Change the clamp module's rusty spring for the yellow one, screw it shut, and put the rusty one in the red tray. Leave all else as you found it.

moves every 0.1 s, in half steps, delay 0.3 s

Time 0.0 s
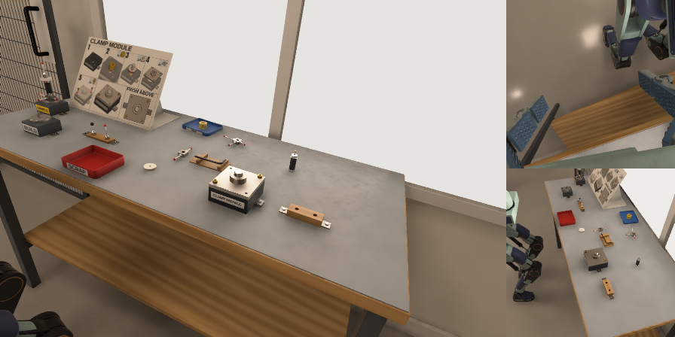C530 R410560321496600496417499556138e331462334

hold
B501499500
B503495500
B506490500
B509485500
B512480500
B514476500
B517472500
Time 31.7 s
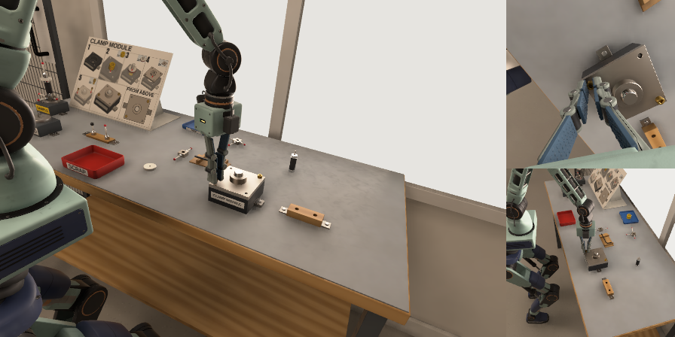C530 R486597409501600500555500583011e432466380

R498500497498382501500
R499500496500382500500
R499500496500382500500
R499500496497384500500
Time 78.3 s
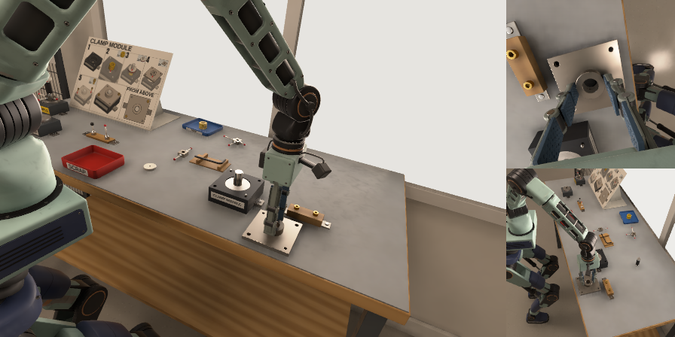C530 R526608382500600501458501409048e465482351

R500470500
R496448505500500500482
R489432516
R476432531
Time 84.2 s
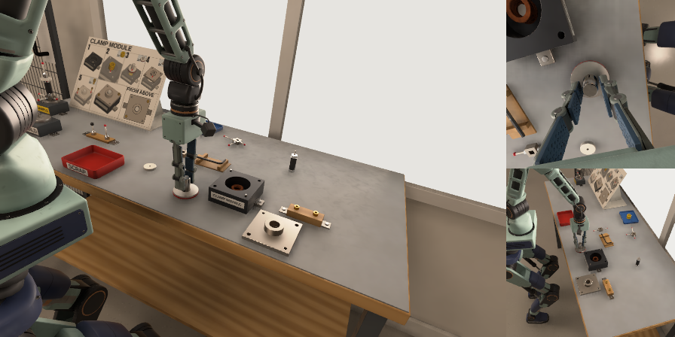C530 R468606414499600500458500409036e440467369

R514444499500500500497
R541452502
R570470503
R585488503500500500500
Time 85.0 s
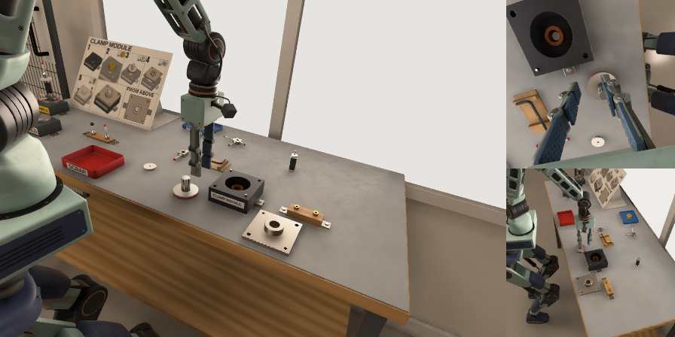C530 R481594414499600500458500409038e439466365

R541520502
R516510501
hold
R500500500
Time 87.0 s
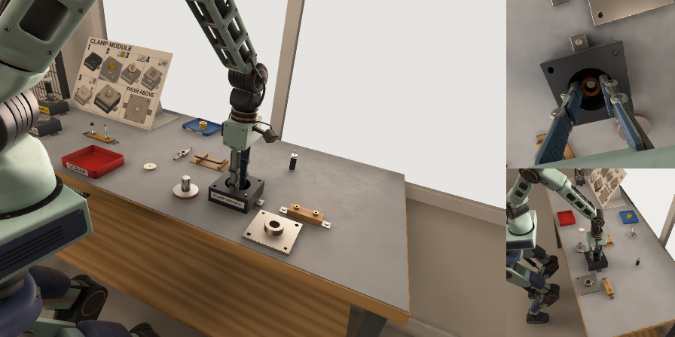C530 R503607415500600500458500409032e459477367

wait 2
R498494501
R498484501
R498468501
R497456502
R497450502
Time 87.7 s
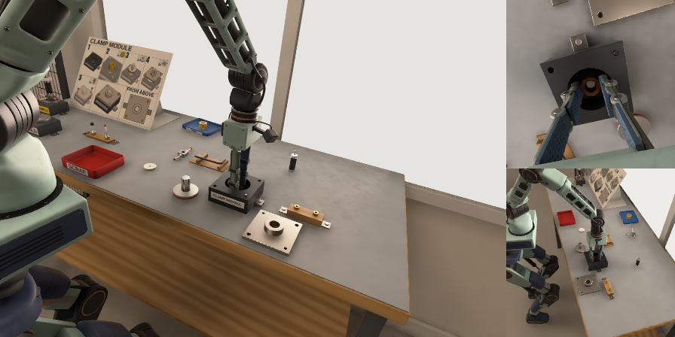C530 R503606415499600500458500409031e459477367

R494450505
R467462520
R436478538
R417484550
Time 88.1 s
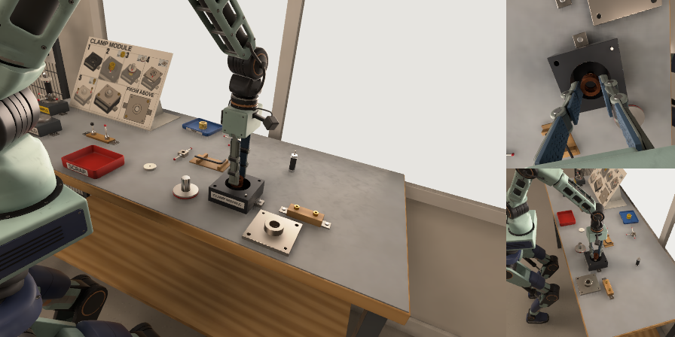C530 R502598415500600500458500409031e454474365

R411490552
R408500551
R408512554
R412530553
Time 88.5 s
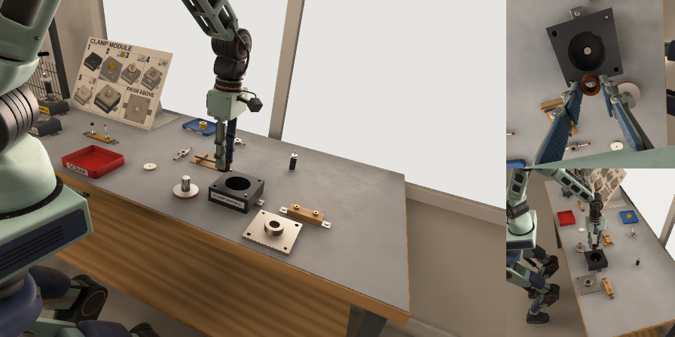C530 R488591424500600500458500409031e443468368

R418546551
R442554539
R466552525
R483546510
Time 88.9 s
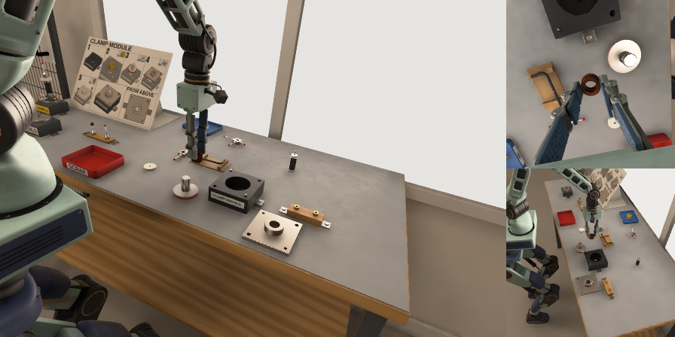C530 R471594434500600500458500409031e441468374

R494536502
R500520500
R502510499
hold
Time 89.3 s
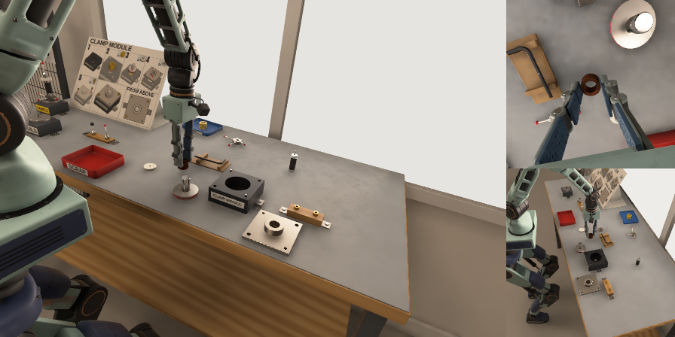C530 R462606440499600500458500409031e444472382

hold
hold
hold
R501500502500500500515
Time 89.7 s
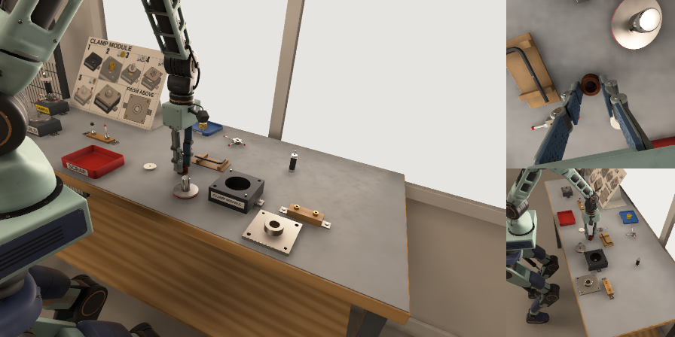C530 R462609440499600500458500409031e446473384

hold
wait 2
R500496500
R502482499
R502466503500502500504
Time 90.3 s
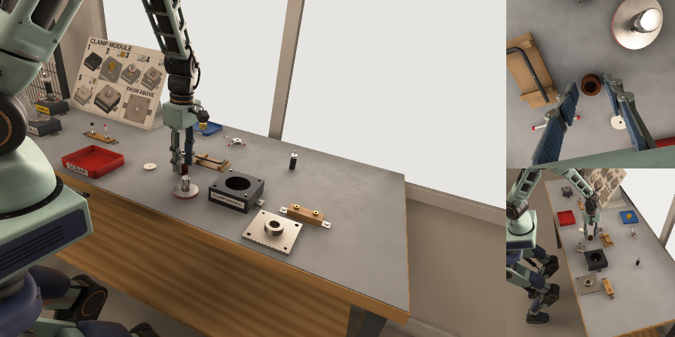C530 R462609440499600500458500409046e446473384

R503462530502520499500
R503464563503540500500
R501470587503548500500
R501476597503548500500
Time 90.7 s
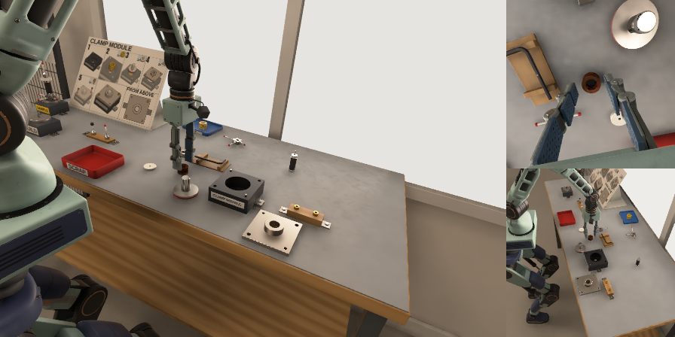C530 R462604441500600501456501410050e443471382

R498482604503548500500
R501488607503548500500
R500494610504548499500
R499496611504548499500
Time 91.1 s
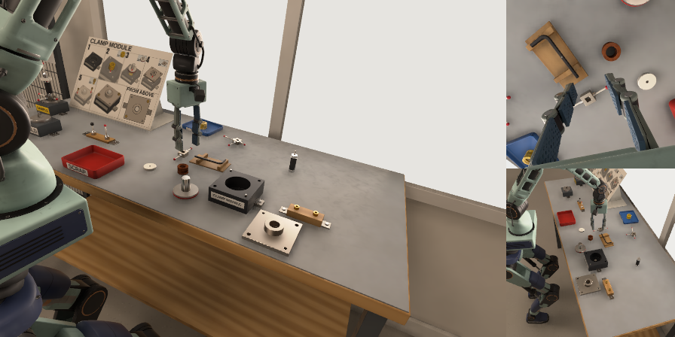C530 R462598457500600503430502428050e443474390

R500496613506548501500
R500498610506548501500
R500500610506548501500
R502504609506548501500
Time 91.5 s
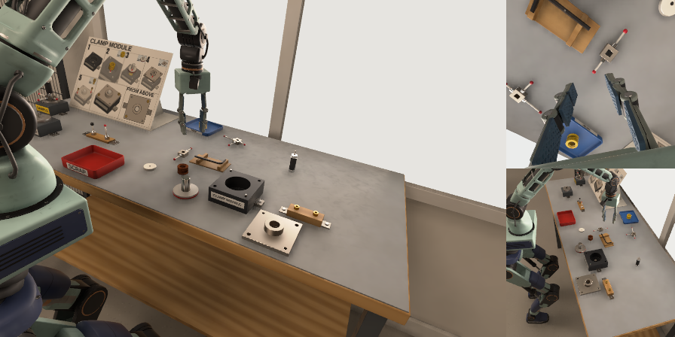C530 R462596484501600504407502462050e442486409

R506506608506548501500
R508506607506548501500
R503510588506546501500
R501514564507544500500
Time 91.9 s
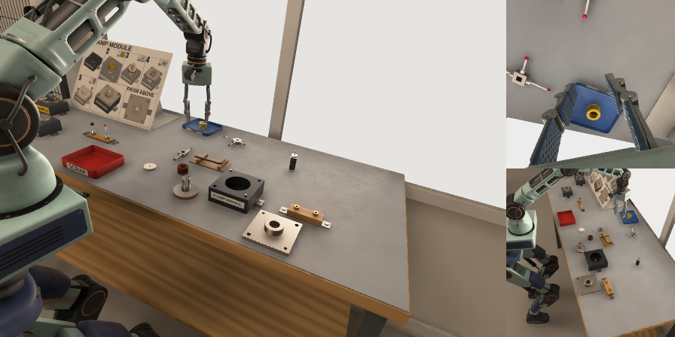C530 R462596504501600506400502494050e440498421

R501508534506528501500
hold
R502498503
R501500502502500499500
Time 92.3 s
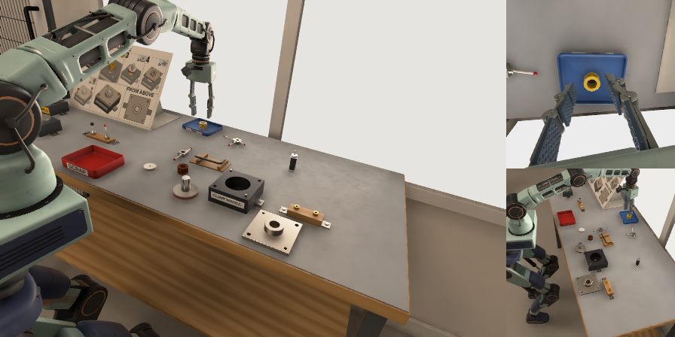C530 R462598524503600508405500532050e435521436

hold
hold
hold
hold
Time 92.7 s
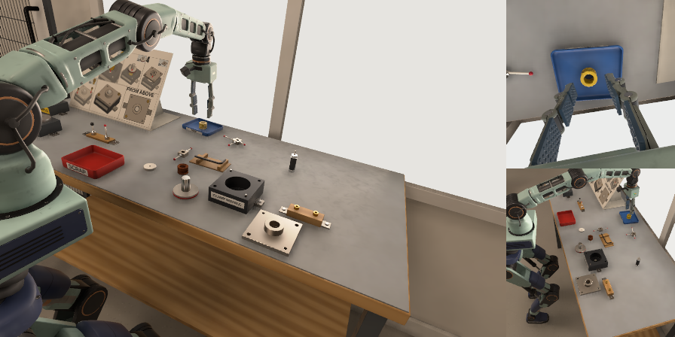C530 R462598524503600509406500533050e435521436

hold
R503498500
hold
R500500500
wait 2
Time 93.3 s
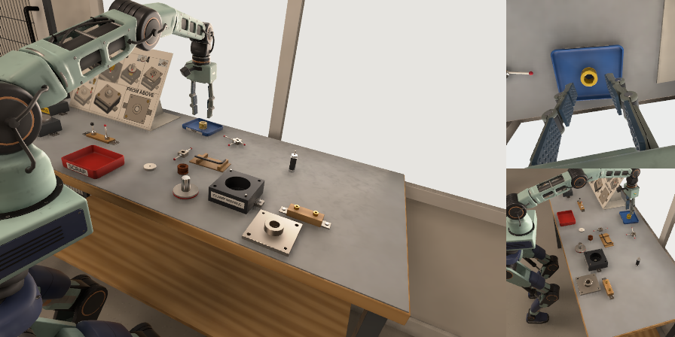C530 R462598525503600509406500533050e435521436

R501518502
R504536505
R502542503
R499534498
R499524498
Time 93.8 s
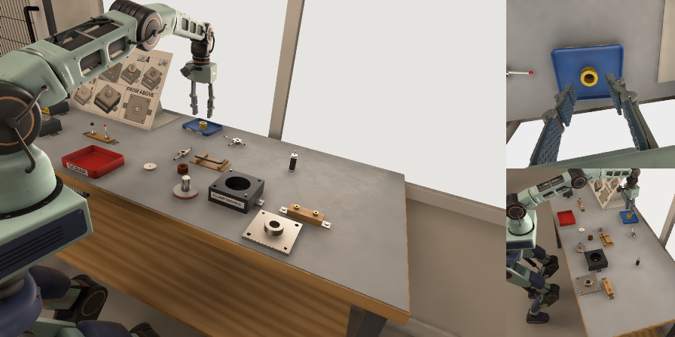C530 R462601525503600509406500533050e436523437

R500514500
hold
R500502500
R500500500500500500460
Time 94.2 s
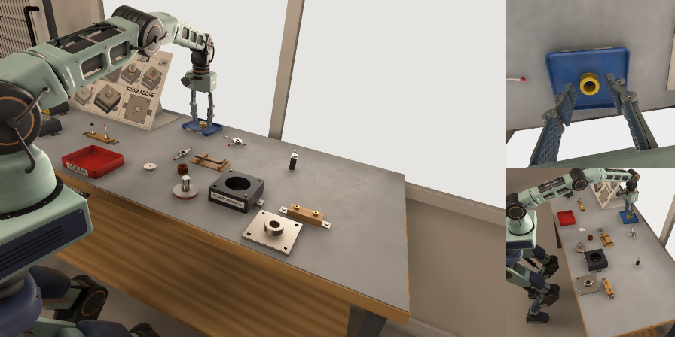C530 R462607525503600509406500533050e436524437

R500500500500500500460
R500500500500500500460
R500500500500500500460
R498500501500500500469
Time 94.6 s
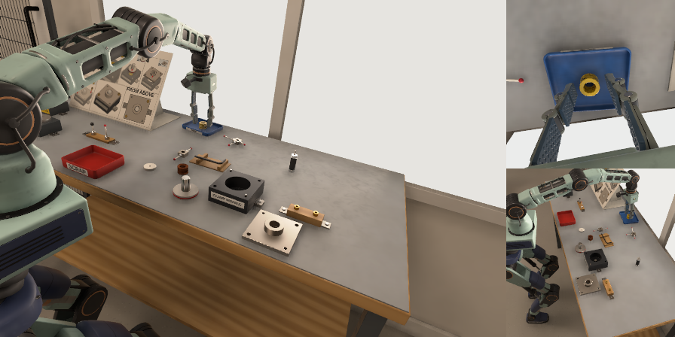C530 R462608525503600509406500533047e436525437

hold
hold
hold
R502490499
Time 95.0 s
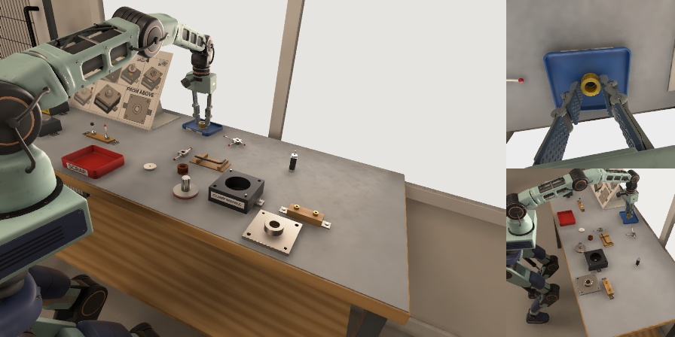C530 R462608525503600509406500533031e436525437

R503478500
R503468500
R502466496500498500500
R509456476499484498500
R517446452498472497500
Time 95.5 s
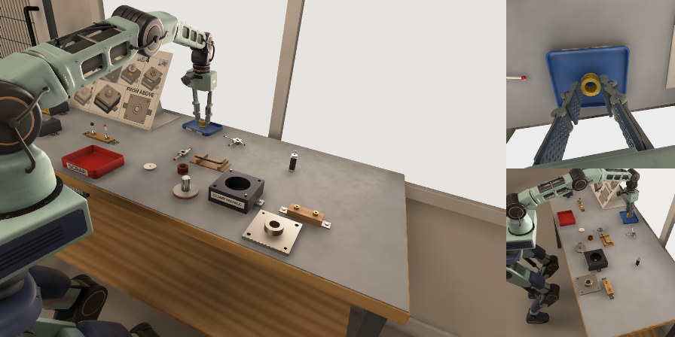C530 R463605525503600509406500533031e436524437

R523446430496466498500
R526454415496464501500e531408432
R532464406496466501500e533416425
R538470401496466498500e529428426
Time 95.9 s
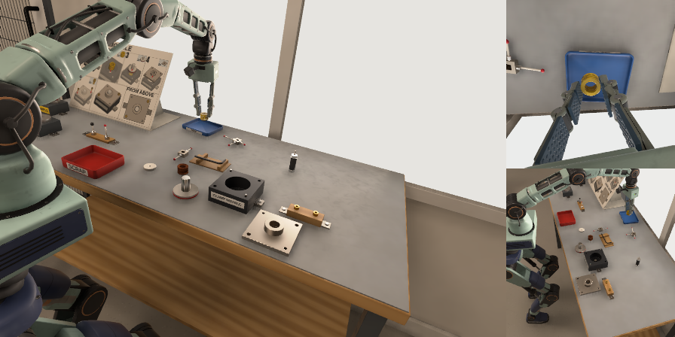C530 R465595518504600509402502519031e437513432

R537480397494464499500e522436426
R537484392494464499500e519442426
R536488395496466501500e516450428
R536492398496466501500e513458430
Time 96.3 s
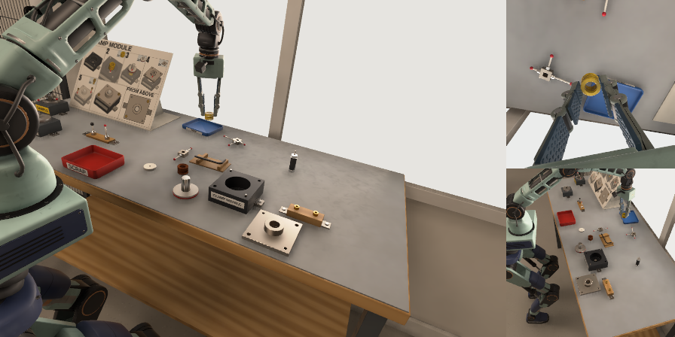C530 R474587495503600507401503489031e445490412

R536496398494466499500
R535500396496466498500
R535502396497464500500
R536502395496464501500
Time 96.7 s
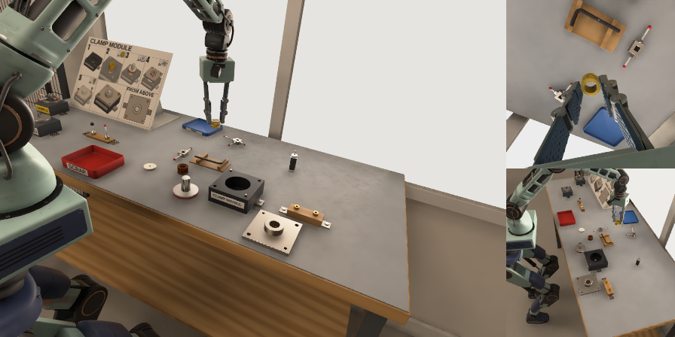C530 R481585475501600506406503466031e447482400

R537502397496466501500
R537504402496466501500
R538510401496464501500
R541514399497464500500
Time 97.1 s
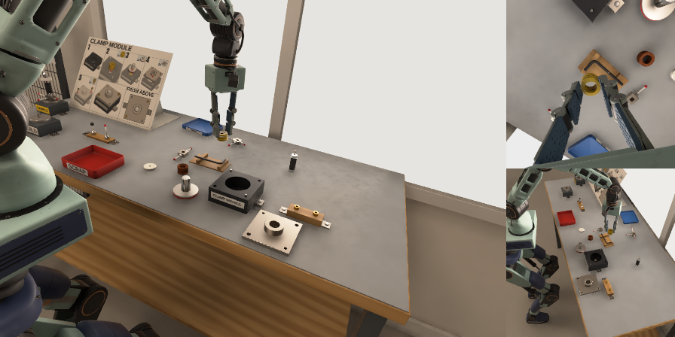C530 R489586452501600504418503442031e448475385

R541520394497466500500
R534522402497466500500
R527528422497464500500
R519530446497466500500
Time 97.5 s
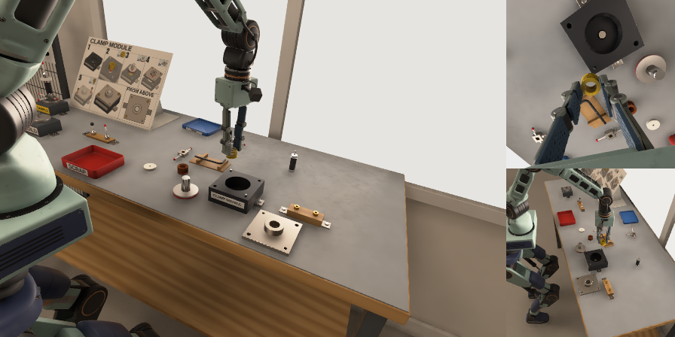C530 R498588430500600503437502423031e449472373

R510520473497480500500
hold
hold
R500500500
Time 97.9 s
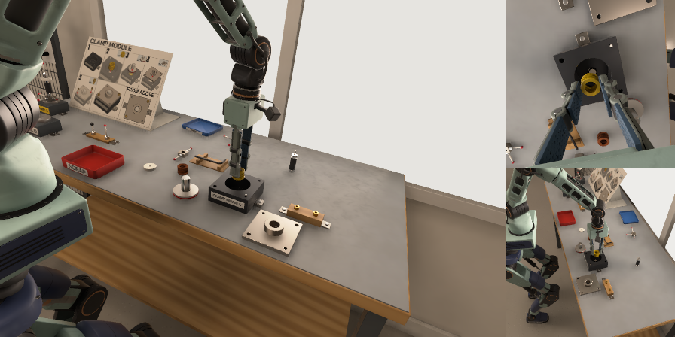C530 R503594415499600501458501409031e452472366

hold
R497502500
R494506499
R496518498
R499532498
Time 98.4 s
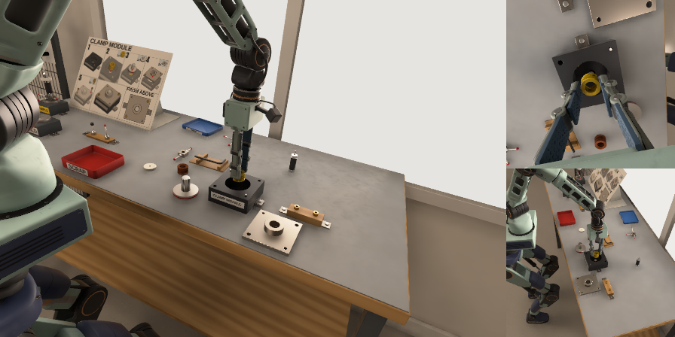C530 R503594415499600501458500409031e452472365

R500538500
R500534500
R497530500
R498526501
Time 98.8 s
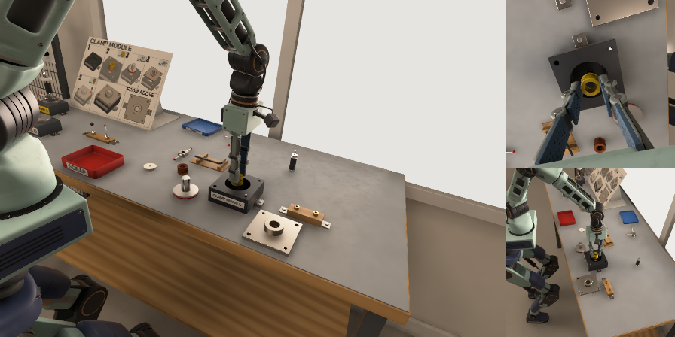C530 R503599415499600501458500409031e454474366

R500520500
R499510498
R497504500
hold
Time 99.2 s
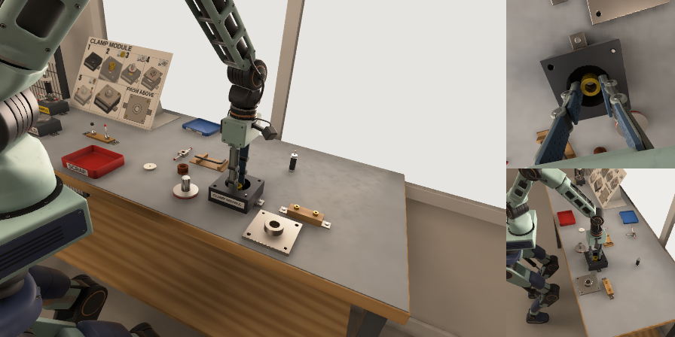C530 R502605415499600501458500409031e457476368

hold
R497504500498500501514
R497504500498500501507
R498504501
hold
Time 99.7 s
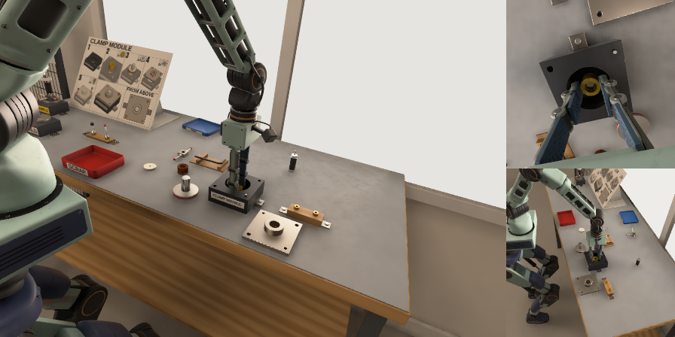C530 R503606415500600501458501409030e458477368

R500492500
R499476498
R500460500
R498456501
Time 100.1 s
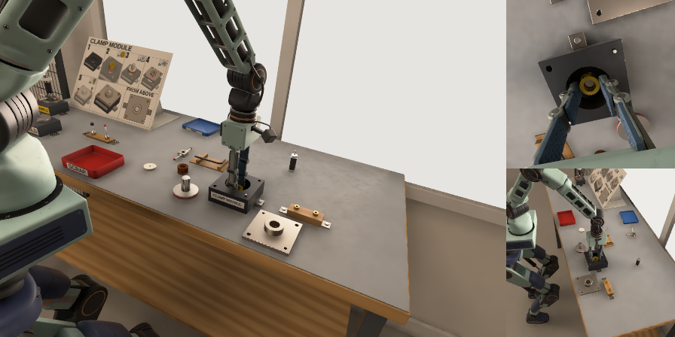C530 R502607415499600500458500409036e458477368

R486456501500500500506
R462456499
R436462498
R414476499
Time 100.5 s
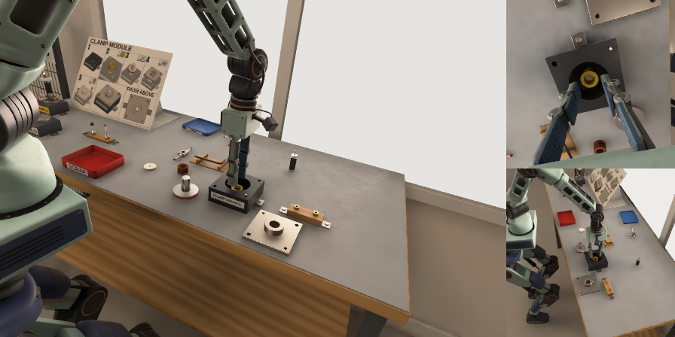C530 R501597415499600500458500409041e452472366

R404492499
R402504496
R415512494
R434522492
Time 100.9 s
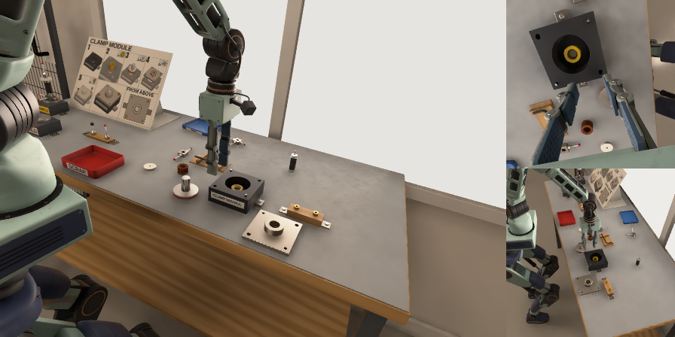C530 R487592415500600500458500409044e442467365

R461520494
R483510498
hold
hold
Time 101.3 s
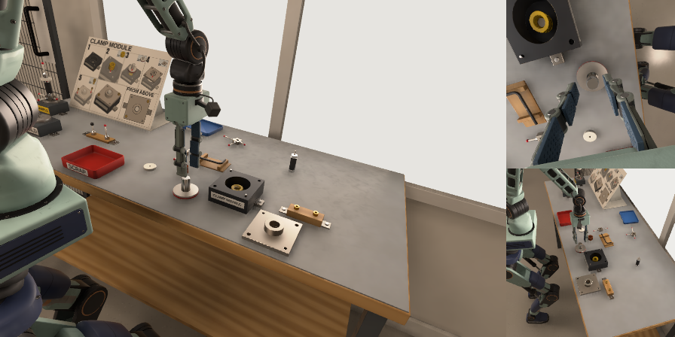C530 R470595413500600500458500409044e431463365

hold
R501522504
R502544509
R502546506
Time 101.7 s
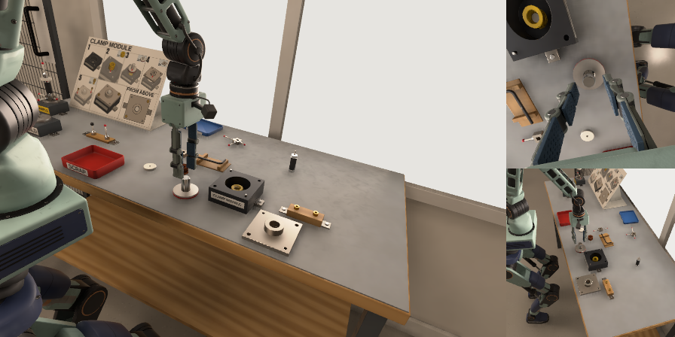C530 R469596413499600500458500409044e430463365

R501532502
R500520500
R498512501
R500506500
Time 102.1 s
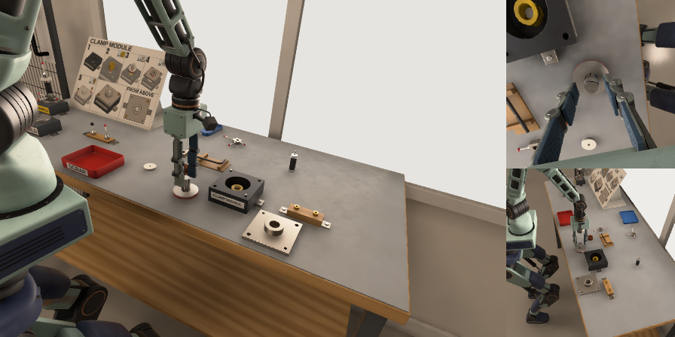C530 R469604414499600500458500409044e439466369

hold
hold
R500498500500500500460
R500500500500500500460
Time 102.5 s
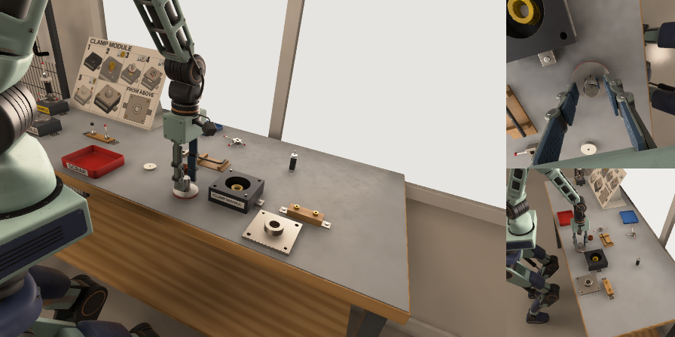C530 R469606414499600500458500409044e440467369

R500500500500500500460
hold
hold
hold
hold
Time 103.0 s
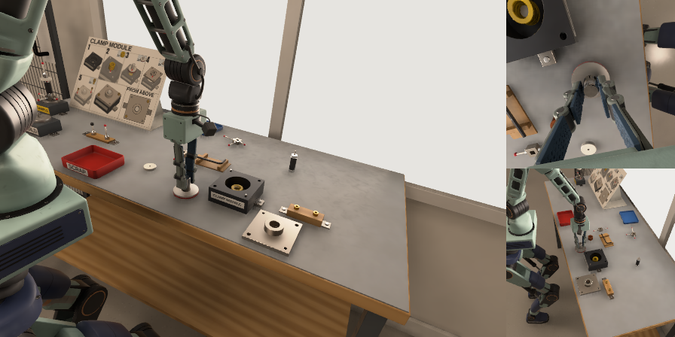C530 R469606414499600500458500409024e440467369

hold
R498478501
R500456500
R509440498
R522436499
R542440503
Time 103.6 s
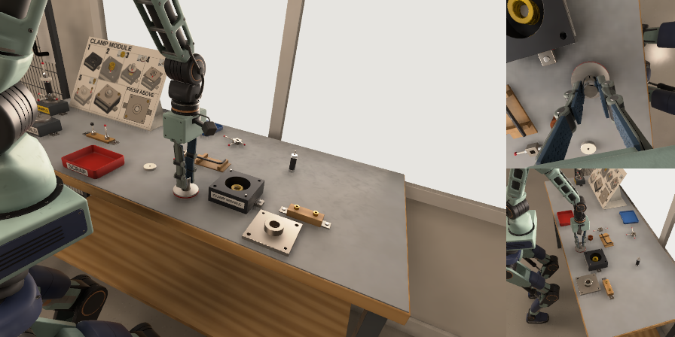C530 R469603414499600500458500409023e436465367

R561450504
R575468503e533510490
R584480505
R588494504
